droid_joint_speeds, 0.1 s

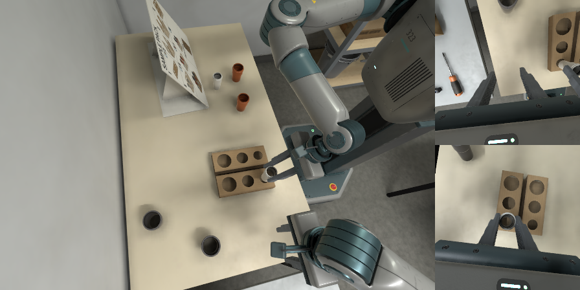R joints 92 -11 -95 97 -112 91 -74, 527 208 113, 41 1 -91, 3 -100 0, 36. L joints 90 64 -80 106 -87 100 -136, 556 415 177, 0 0 -100, 3 -100 0, 61. Torso joints 660. Camera 765 365 779, -12 -38 -92, -99 15 6

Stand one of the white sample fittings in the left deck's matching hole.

[-0.12, 0.00, -0.11, -0.02, -0.12, -0.07, 0.03, 0.80, 0.01, 0.00, -0.01, 0.00, 0.01, 0.00, 0.00, 0.52, -0.003]
